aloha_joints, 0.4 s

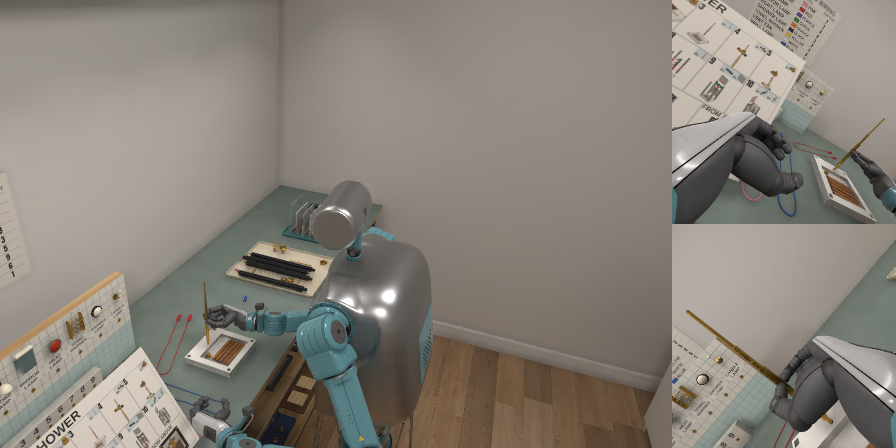R joints 22 7 -47 100 -56 -34 160, 550 41 120, 59 81 2, 81 -58 -5, 0, tips 18 36 106, 19 55 108, 6 45 64. L joints -29 15 38 127 101 -53 12, 348 303 111, 36 -89 -26, -93 -38 0, 31, tips 15 -23 125, 21 -70 125, 4 -70 125. Torso joints 250. Base. Camera -212 1084 1125, 28 -84 -46, -94 -34 6
[-0.499, 0.254, 0.662, 2.208, 1.759, -0.928, 0.202, 0.33, 0.015, -0.023, 0.125, 0.021, -0.070, 0.125, 0.004, -0.070, 0.125, 0.377, 0.129, -0.816, 1.738, -0.984, -0.588, 2.790, 0.00, 0.018, 0.036, 0.106, 0.019, 0.055, 0.108, 0.006, 0.045, 0.064, 0.250, 0.000, 0.000, 0.000]

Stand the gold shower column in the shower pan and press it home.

[-0.499, 0.254, 0.662, 2.208, 1.759, -0.928, 0.202, 0.32, 0.016, -0.023, 0.125, 0.021, -0.070, 0.125, 0.004, -0.069, 0.125, 0.371, 0.125, -0.812, 1.729, -1.001, -0.579, 2.803, 0.00, 0.018, 0.039, 0.105, 0.020, 0.051, 0.106, 0.006, 0.045, 0.064, 0.250, 0.000, 0.000, 0.000]
